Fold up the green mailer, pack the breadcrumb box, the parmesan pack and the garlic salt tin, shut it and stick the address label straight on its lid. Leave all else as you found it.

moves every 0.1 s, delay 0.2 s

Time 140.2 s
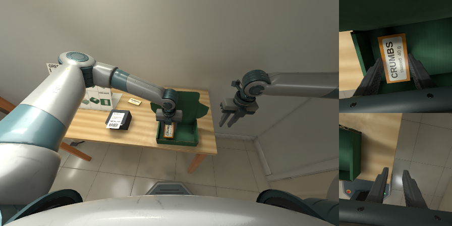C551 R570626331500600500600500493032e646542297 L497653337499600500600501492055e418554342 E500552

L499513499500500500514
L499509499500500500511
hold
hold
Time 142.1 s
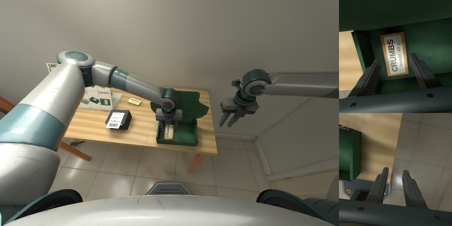C551 R570627331500600500600500493032e646542297 L497648337500600500600500492066e417550342 E500552

L474474498500514500500
L463483498500520500500
L458487498500522500500
L456489498500523500500
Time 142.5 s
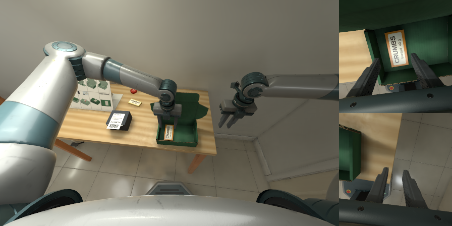C551 R570629331500600500600500493032e645543298 L494639337500600500599500487070e413545341 E500552

L456489499500524500500
L453492503500524501500e456490481
L449495507500523501500
L446497510500523501500
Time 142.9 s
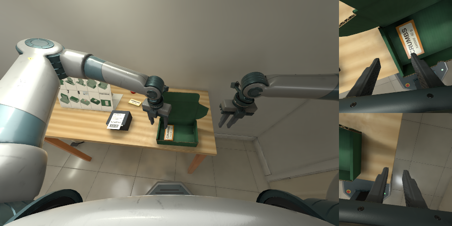C551 R570628331500600500600500493032e646543297 L481636337500600500593500463070e400542337 E500552

L445497512500523500500
L445498513500523500500e454496473
L444499513500523500500
L445500513500523501500
